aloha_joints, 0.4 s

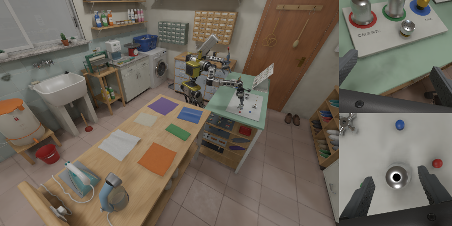R joints 96 144 -90 95 -101 70 15, 29 -720 942, 18 -37 -91, -90 -45 0, 66. L joints 85 5 -93 56 -48 54 115, 519 -142 952, -11 -77 -63, -99 14 0, 110. Torso joints 388. Base. Camera -1332 -1322 1797, 44 64 -63, 83 -56 1
[1.476, 0.088, -1.617, 0.974, -0.837, 0.944, 2.016, 1.00, 1.684, 2.521, -1.579, 1.656, -1.762, 1.229, 0.256, 0.60, 0.388, 0.000, 0.000, 0.000]

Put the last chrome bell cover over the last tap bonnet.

[1.476, 0.087, -1.617, 0.973, -0.837, 0.944, 2.016, 1.00, 1.695, 2.519, -1.606, 1.649, -1.773, 1.207, 0.256, 0.62, 0.388, 0.000, 0.000, 0.000]
